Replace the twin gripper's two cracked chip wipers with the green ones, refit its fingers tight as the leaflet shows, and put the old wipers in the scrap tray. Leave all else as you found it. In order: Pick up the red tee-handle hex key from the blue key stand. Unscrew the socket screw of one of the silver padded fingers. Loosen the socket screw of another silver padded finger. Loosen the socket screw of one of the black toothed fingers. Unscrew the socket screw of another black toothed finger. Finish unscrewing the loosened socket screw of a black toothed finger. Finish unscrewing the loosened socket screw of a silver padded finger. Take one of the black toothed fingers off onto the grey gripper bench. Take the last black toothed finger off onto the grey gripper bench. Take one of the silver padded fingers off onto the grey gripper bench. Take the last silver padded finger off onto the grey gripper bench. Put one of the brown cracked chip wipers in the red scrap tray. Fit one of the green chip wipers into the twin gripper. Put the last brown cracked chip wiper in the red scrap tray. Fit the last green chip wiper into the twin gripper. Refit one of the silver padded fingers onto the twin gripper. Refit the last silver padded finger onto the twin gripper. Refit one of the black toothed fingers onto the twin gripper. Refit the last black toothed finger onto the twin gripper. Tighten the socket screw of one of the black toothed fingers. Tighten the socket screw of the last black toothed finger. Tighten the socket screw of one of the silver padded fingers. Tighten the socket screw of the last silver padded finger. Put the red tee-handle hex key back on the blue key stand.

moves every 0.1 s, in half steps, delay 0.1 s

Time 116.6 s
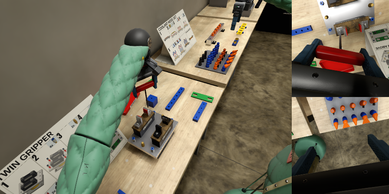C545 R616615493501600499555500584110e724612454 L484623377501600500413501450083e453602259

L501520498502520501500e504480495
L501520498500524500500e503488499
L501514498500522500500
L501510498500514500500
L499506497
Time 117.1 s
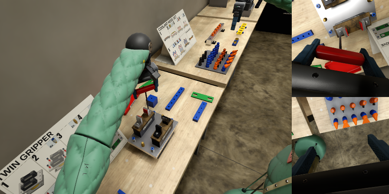C545 R616615493501600499555500584110e724612454 L484627377500600500407500464083e454599257

L501504498
L503504499
hold
hold
hold
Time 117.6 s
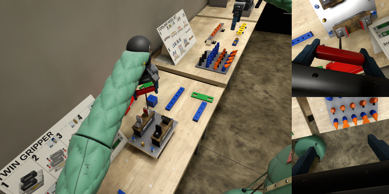C545 R616615493501600499555500584110e724612454 L484629377500600500406500466083e453600257

L500498496503456499500
L500498496503410499500e504484500
L502496496501390498500
L502496496500390500500
L504496497500388500500e508472502
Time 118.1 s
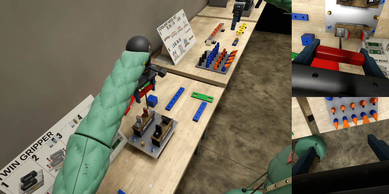C545 R616615493501600499555500584110e724612454 L484629377500600500443500418083e454596256

L502496496503390499500
L504496497503388499500e509472500
L502496496503386499500
L503496499501388498500e512470503
L501496498501390498500
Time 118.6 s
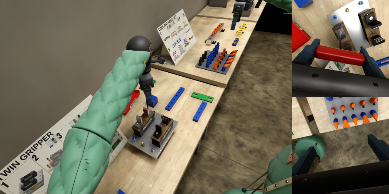C545 R616615493501600499555500584110e724612454 L484629377499600500540501408083e457588254

L501496498503388499500
L502496496502388501500e513468501
L502496496502390501500
L503496499502388501500e517462506
L501496498500388500500
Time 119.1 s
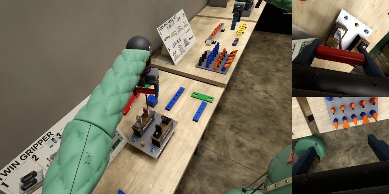C545 R616615493501600499555500584110e724612454 L484629377499600500599501484083e460579252

L502496496500388500500e520460509
L502496496500388500500
L504496497500388500500
L501498498500388500500e524460514
L501498498500388500500
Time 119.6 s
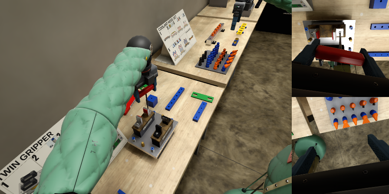C545 R616615493501600499555500584110e724612454 L484629377500600500566501575083e465568251

L501498498500388500500
L501498498500386500500e530456516
L501498498500386500500
L500498496500388500500e536452517
L500498496500390500500
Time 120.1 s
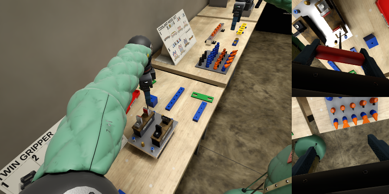C545 R616615493501600499555500584110e724612454 L484629377500600500470500595083e474556252

L500496496500396500500
L499492497498442499500
L499486497498490499500
L500470496500524500500
L501458494500540500500
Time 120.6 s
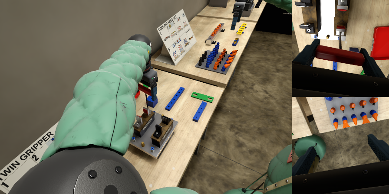C545 R616615493501600499555500584110e724611454 L484628377501600499427501568083e480547253

L502468496500570500500e480526506
L501486498500598500500e466544511
L501498498500610500500e460554510
L502500496500614500500
L503500495500614500500
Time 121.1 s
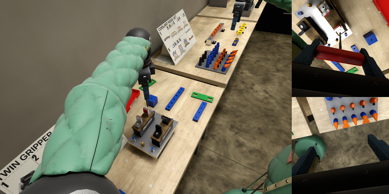C545 R616615493501600499555500584110e724611454 L484623377500600499495501600083e474554251

L503498495500612500500e468552512
L504498497500614500500
L504496497500614500500e473548516
L500498496501614498500
L500498496501614498500e475548515
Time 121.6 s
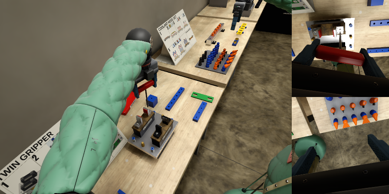C545 R616615493501600499555500584110e724612454 L484623377499600499583501555083e466567251

L498500495500614500500
L500496496500612500500e481542517
L501498498500612500500
L501498498500616500500e483544518
L499498497500616500500
